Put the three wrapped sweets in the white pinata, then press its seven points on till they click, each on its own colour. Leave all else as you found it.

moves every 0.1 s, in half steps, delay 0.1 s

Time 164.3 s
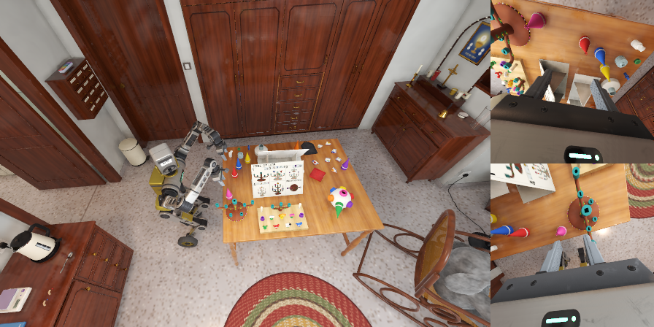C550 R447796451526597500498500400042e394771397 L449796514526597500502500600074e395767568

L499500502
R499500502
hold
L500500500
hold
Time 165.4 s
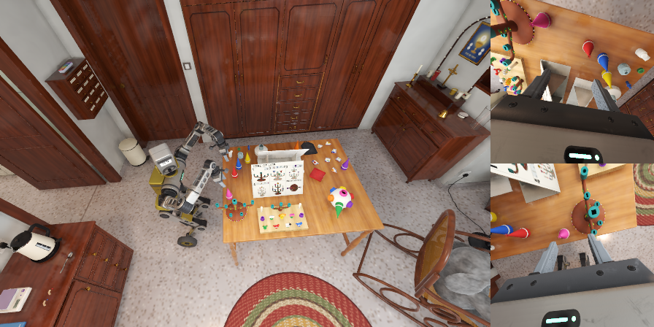C550 R449806460534594503508500400069e397774398 L452801516519598492489511599078e397771572

R510572575503478483507 L522540526479472513500
R509572577503476483500 L519540527480470514500
R508572578505476482500 L519540527480470514500
R506572579507478483500 L518540529482472515500
R506570579504478484500 L518540529482472515500
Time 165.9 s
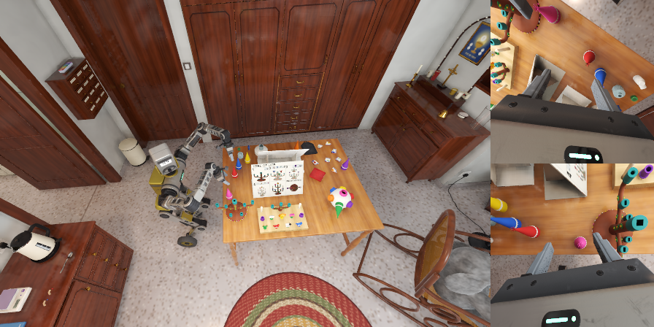C550 R451824479545588513527500404076e403779402 L457811523511597479464524590078e398778578

R503568580504478484500e526520540 L517540530482470515500
R502568582507478483505 L517540530482470515500
R500568581509478484500 L514542531482470515500e496524523
R500568581509478484497 L514542531484470516500
R498566584509478484500 L512542532484468516500
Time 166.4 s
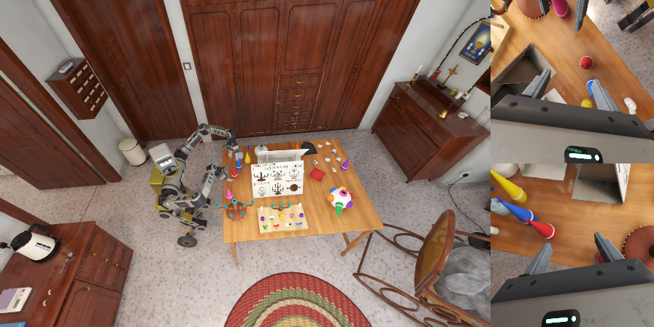C550 R452842500553580527546500411081e411786414 L462822531505594465437530572078e398785585

R496564583509478484500 L512544532485468514500
R499562575510480487500 L511544534487470515500
R502560565508484491500e515544546 L511542534486470517500
R506554550507490492500e510538538 L508544534486468517500
R507544536504492493500 L506546538487468515500
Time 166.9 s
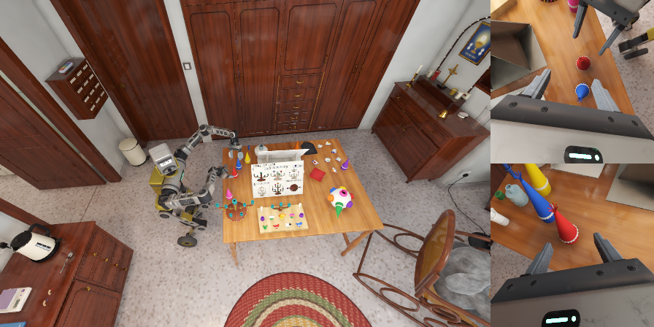C550 R451859520556571543561500421078e417798427 L465833540503588454415527546078e397793591

R507532520 L504544537488468516500
R507518508 L504544537488468516500
R503510502 L503546539488468516500
L503546539488468516500
L501546539490468517500e484516516
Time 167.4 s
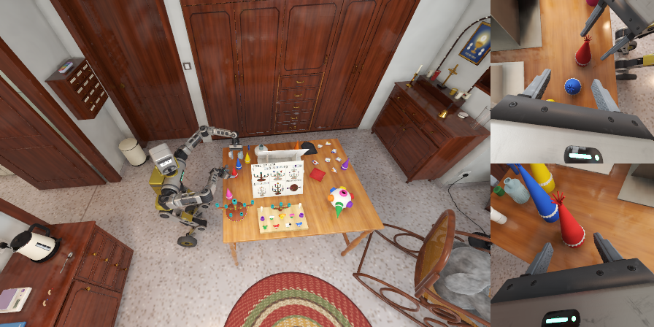C550 R452866524556569545563500422078e418804432 L466847551505583444402515513078e393802597

L498548540490470517500
L498548536492472514500
L498550529493474512500
L499546518494480510500
L498542508496488507500
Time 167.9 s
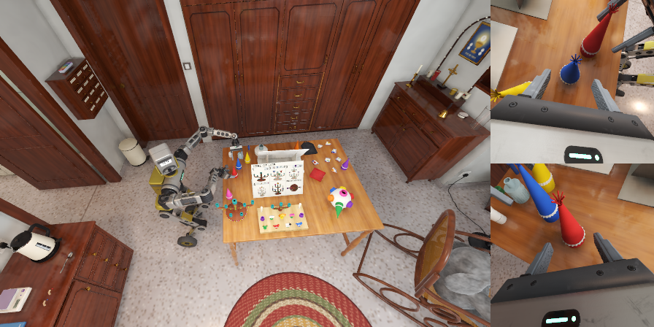C550 R452866524556569545563500422078e418804432 L465860559509579440401502488078e389807601

L500532500498494503500
L499520497
L501510498
hold
L501500498
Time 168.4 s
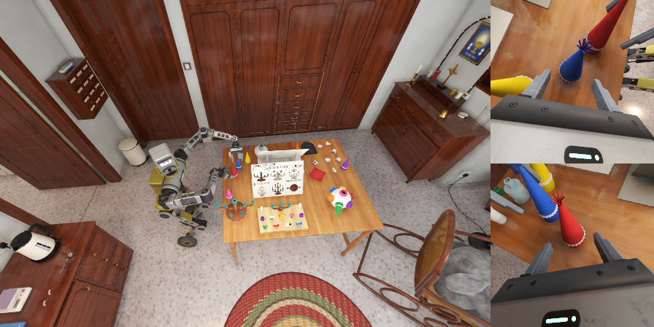C550 R452866524556569545563500422078e418804432 L465865559509579439401500485078e390809601

hold
hold
hold
R502500501
hold
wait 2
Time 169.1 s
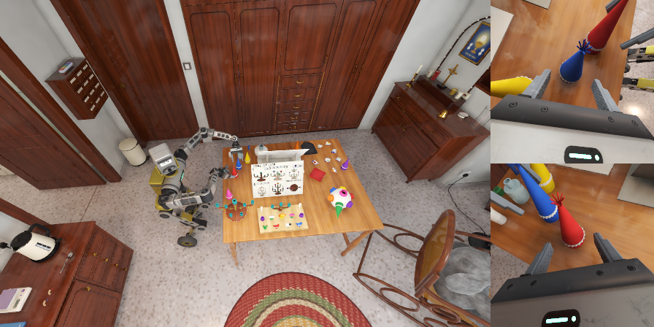C550 R453866525556569545563500422078e418804432 L465865559509579439401500485078e390809601

R506512506 L501512494
R515524511 L503526486
R521532516 L505538480
R524536518 L504540477
R521536519 L504540477
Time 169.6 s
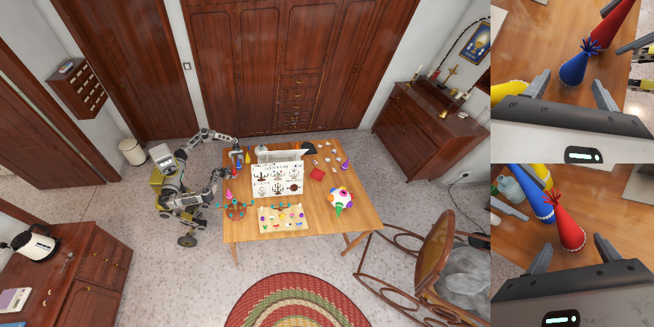C550 R456871527556570545563500422078e418808434 L466871556509579439401500485078e391811600

R519532515 L504536481
R515522511 L503526486
R510514506 L503516490
hold
R499502502 L500502500
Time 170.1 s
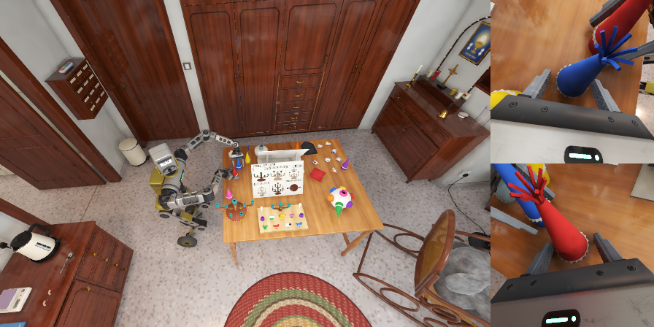C550 R460877530556569545563500422078e418814439 L467878552509579439401500485078e394814598

hold
R500500500500500500464 L500500500500500500464
hold
hold
hold
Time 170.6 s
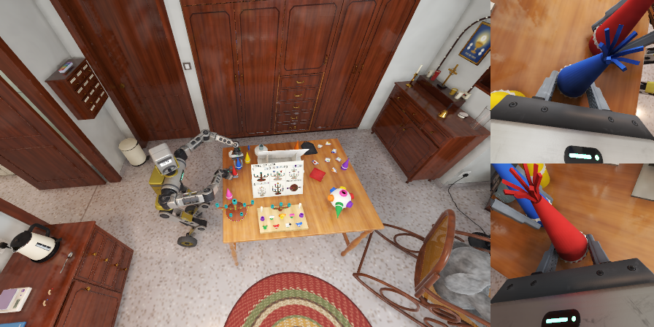C550 R460877530556569545563500422052e418814439 L467878552509579439401500485053e394814598

R500500500
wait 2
R501482498e499482497
R504460493500502500500e499468490
R511444481500506500500e498460483
R519436467500512500500e498456476 Le498496499
R527428449497518501500
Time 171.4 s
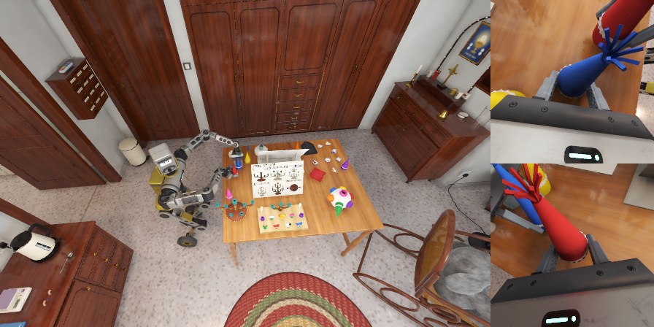C550 R462869528558569543560500420052e418806436 L467878552509579439401500485053e394814598

R530426434497522501500 L500496500
R531426426497522501500 L498482499
R529424420500524500500 L498460496
R523422419500524500500 L492440486504502500500
R516422419499524502500e478450453 L488428477506506501500e493460501
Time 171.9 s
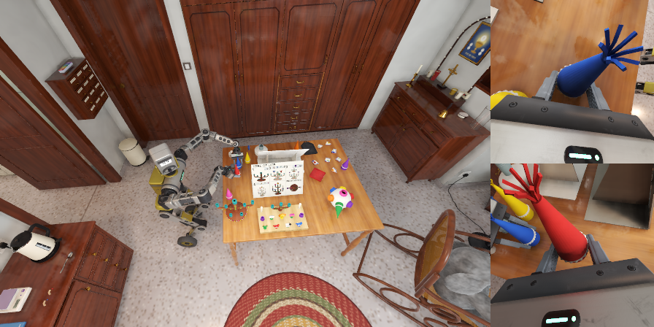C550 R469848509565570530543499410052e415794422 L467872551509579440401500485053e393810599

R509422420497522501500e474448453 L481420464509510500500
R502422420498522499500e472454452 L475414456511512501500
R494422421500522500500e470458448 L473412450515512502500
R488422420501520503500 L472410447515512502500
R481422420501518503500 L472410447513512501500
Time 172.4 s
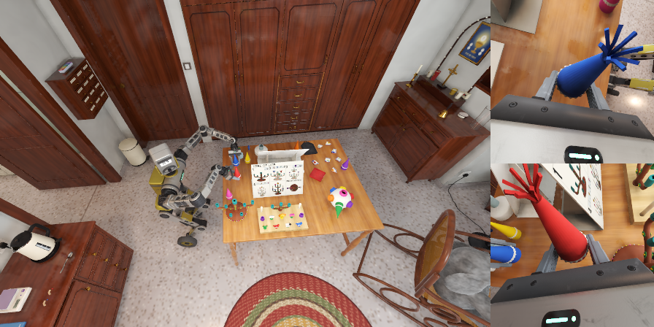C550 R470829489569570517526499403052e409784412 L461852542504584447400500493053e392800597

R476424422500518500500 L472410447513514501500
R470426423500518500500 L474408448513514501500
R464428422500518500500 L474408448513512501500e510442458
R458432421499516502500 L476408449514512499500
R453434425499516502500e449476452 L476408449514514499500
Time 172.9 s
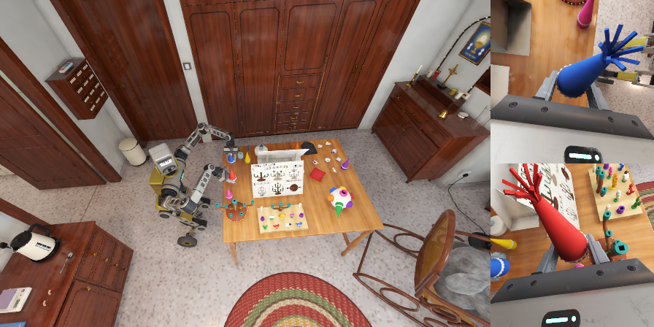C550 R462807466571570505508500400052e396775395 L453825527498591459400500506053e395783587

R457444434500514500500e452478459 L478408450514514499500
R460454445500512500500 L479410451514512499500
R470468460500508500500 L482418455513510498500
R481478473 L484432463510510499500
R493490489500502500500 L490450473507508499500
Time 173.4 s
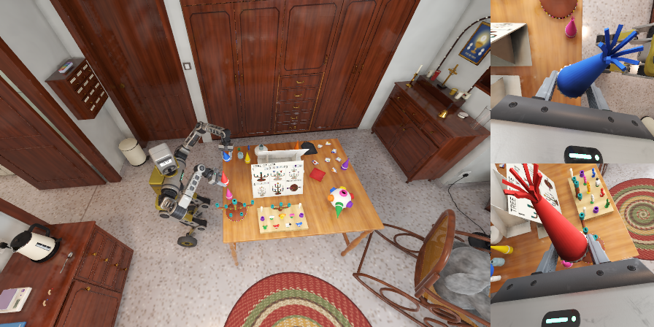C550 R452795452571570499498500400052e387772387 L448804515495596471401500516053e397772574

L494468483
R500500500 L498486492503502499500
R500500500
L500500500
hold
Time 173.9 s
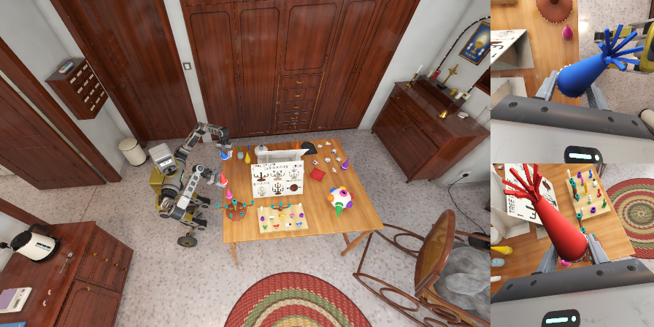C550 R451794450571570498497500400052e386772386 L447796511495597475402500520053e397768567

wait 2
B500500502
B499500508
B497500517
B496500526
R499500502 L499500502 B494500534
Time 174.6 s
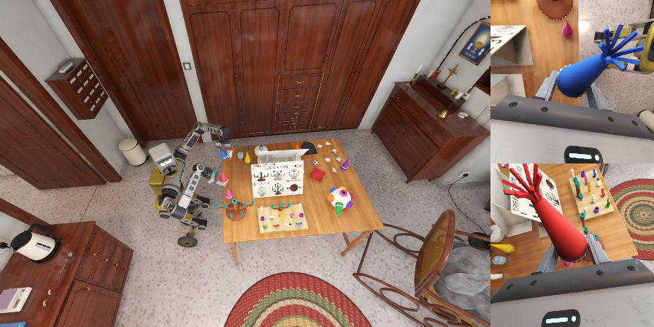C550 R451794454571571500501500400052e388772387 L445796515496597475401500517053e395768569

L501500503 B493500542
B492500549
B491499557
R501500503 L499500502 B490499563
B489499569
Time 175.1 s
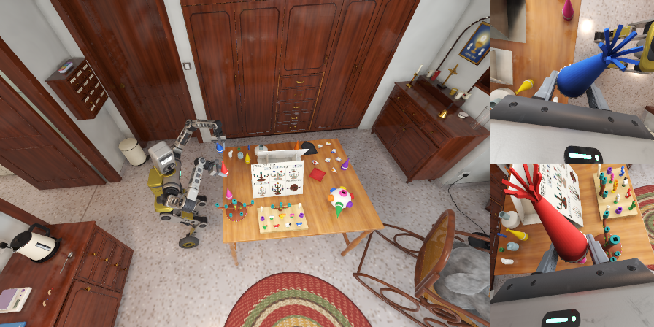C550 R450794479569571515521500402052e402772401 L432796537501597474400500497053e370768580

B488499573
B487499577
B487499580
B487499582
B487499583
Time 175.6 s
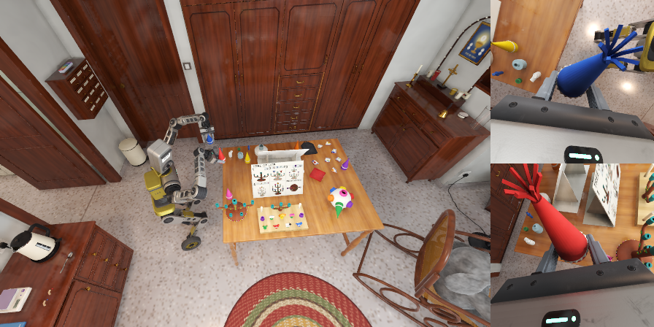C550 R440794512562571534548500412052e417772423 L406796562508597476405500468053e335768586

B487499583
B487499582
B487499581
B487499578
B488499574
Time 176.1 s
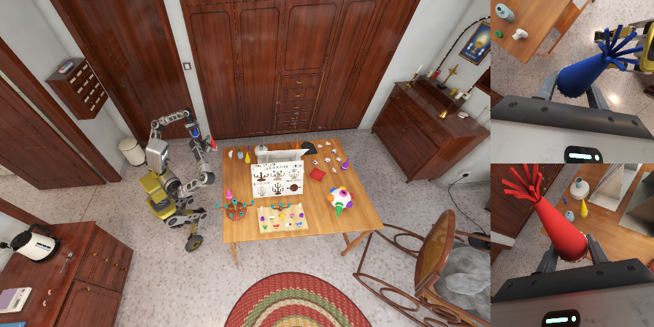C550 R422794539551571550570500429052e424772445 L376796578515597479418500443053e304768583

B489500570
B490500565
B491500558
B492499551
B493499544
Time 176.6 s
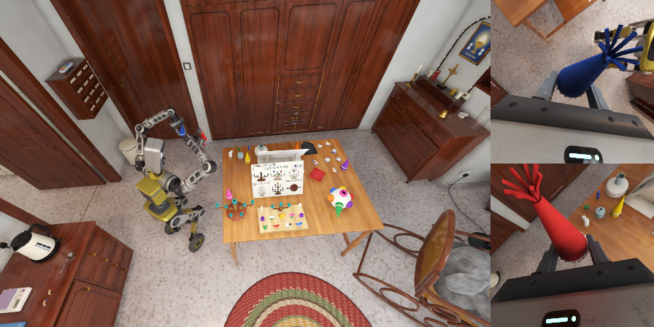C550 R401794558537571560585500448052e425772469 L346796585519597483434500425053e275768572

R503500499 L503500499 B494500536
B495500527
B497500519
R501500498 B498500510
L503500499 B502500506
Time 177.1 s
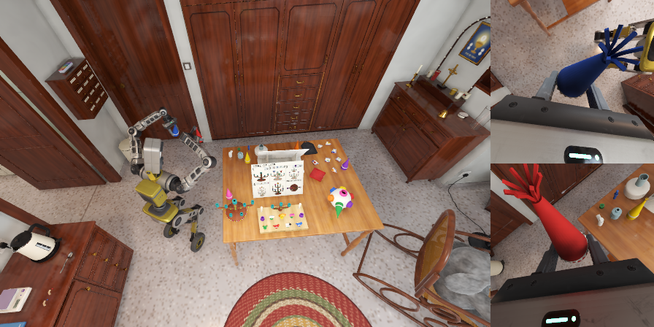C550 R390794565530571564591500457052e423772480 L333796585521597485442500418053e261768563

R501500498 B510500510
B521500520
R500502504 L499502506 B532501532
L497502505 B542502542
B550503551
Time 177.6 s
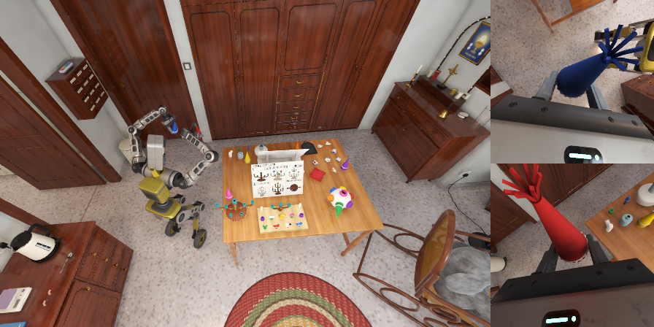C550 R386794583524570567594500466052e427772502 L328796598522597487450500413053e258768570

B557503558
R498500503 B562503564
B566504567
B568504568
B567504568
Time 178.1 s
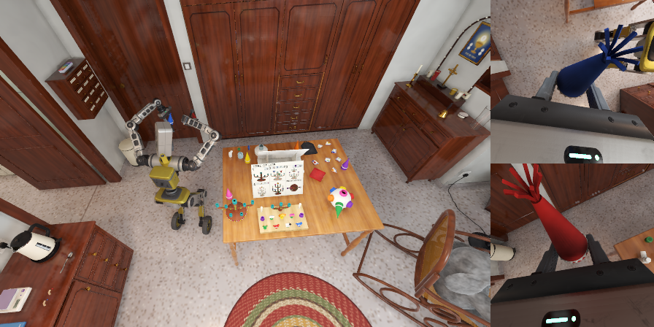C550 R368794630508571570599500489052e427772560 L308796631525597493472500404053e247768586

L498500499 B565504567
B561504563
B555503556
R501500498 B548503549
B540502540
